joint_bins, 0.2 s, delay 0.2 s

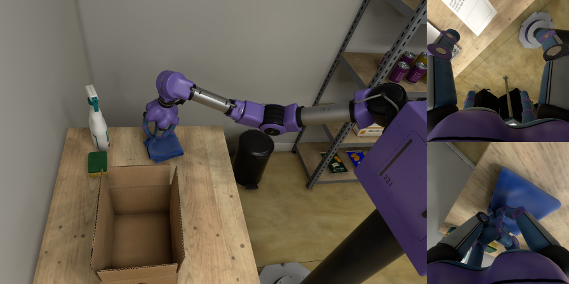R joints 43 29 64 65 -120 -57, 712 -547 40, 21 -2 -98, 9 100 0, 0, tips 0 23 144, 7 0 176, 0 -24 102, -15 0 181. L joints -1 137 118 -70 81 -93, 444 406 299, 0 0 -100, 0 -100 0, 195, tips 0 110 179, 110 0 179, 0 -110 179, -110 0 179. Camera 781 300 940, -24 -64 -73, -97 21 13

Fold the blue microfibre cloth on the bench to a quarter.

128 128 128 128 128 128 0 128 128 128 128 128 128 128 128 128 128 128 128 128 128 128 128 128 128 255 128 128 128 128 128 128 128 128 128 128 128 128
